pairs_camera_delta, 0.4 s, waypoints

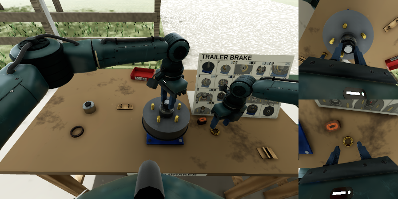R 303 107 574, 0 72 69, 97 -18 19, 54. L 68 10 501, 0 72 70, -52 -59 61, 35. Base. Head 0 44. Camera 1335, 0 -72 -70

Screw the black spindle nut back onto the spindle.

R: position x=+0 y=+0 z=+0 rotation rx=+0.0 ry=+0.0 rz=+0.0 | L: position x=+1 y=+0 z=+1 rotation rx=+0.0 ry=-17.4 rz=-16.9 grip=+16 | base forward=+0 left=+0 turn_left=+0.0
